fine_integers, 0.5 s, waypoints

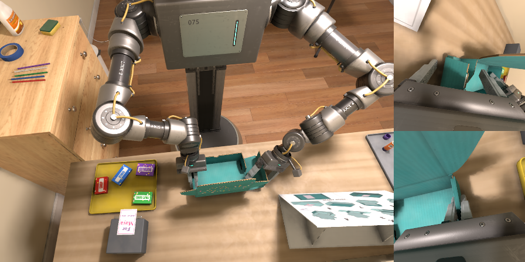R 523 -112 880, 54 2 -84, 3 -100 -1, 9. L 533 140 897, 38 -55 -74, 2 -80 60, 100. Base. Camera 793 -97 1775, -49 2 -87, 9 100 -3
52267,-11186,87996,-29983,-358,-8810,853,53330,13994,89667,24616,1819,4792,10019,0,0,0

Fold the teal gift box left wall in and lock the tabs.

52259,-11194,88005,-29957,-341,-8808,584,53083,10047,92108,24099,2250,5364,10019,3,0,1
